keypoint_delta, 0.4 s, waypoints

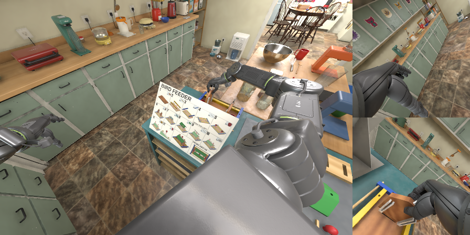R 224 501 599, -6 100 -4, -79 -2 61, 7, tips 12 28 104, 20 47 106, 4 47 105, -8 36 47, -18 35 43. L -416 364 218, -9 97 24, 33 26 -91, 81, tips 13 10 103, 18 -89 104, 3 -90 105, -11 -90 102, -24 -88 86. Base. Head -35 52. Camera 640, 0 79 61, 100 0 0

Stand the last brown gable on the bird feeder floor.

R499504500495501505506501496t502519493i498490496m500492496r500500500l500500500 L500500500
